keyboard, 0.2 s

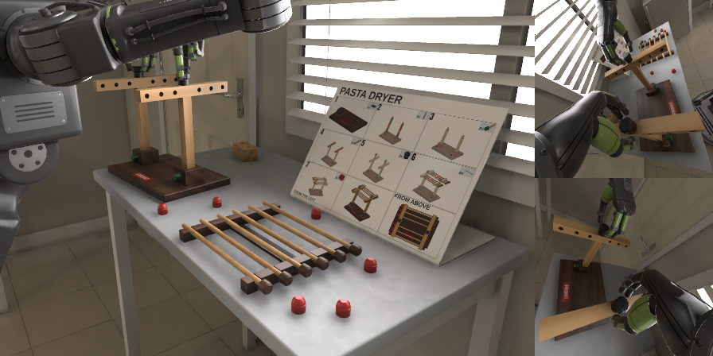R -204 104 1075, 0 100 0, -8 0 100, 42, tips 15 18 124, 24 76 125, 6 75 125, -10 40 59, -21 39 54. L -357 106 1244, 0 100 0, -90 0 43, 42, tips 15 -19 124, 24 -76 125, 6 -75 125, -10 -41 60, -22 -40 53. Base. Camera 401, 0 33 95, 100 0 0

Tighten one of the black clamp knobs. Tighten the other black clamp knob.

R> q20 L> d1 r1 q20 index -1 1 0 ring 0 1 5 little 1 1 4
